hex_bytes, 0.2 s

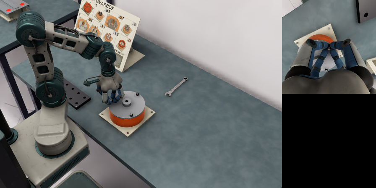R -132 1009 942, 0 100 1, 35 -1 94, 17, tips 0 -18 157, 18 0 157, 0 18 157, -19 0 157. Base. Camera 1966, 0 72 69, 100 0 0

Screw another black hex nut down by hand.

80080080080280324AE48800800800800800800800800800800800800800800800
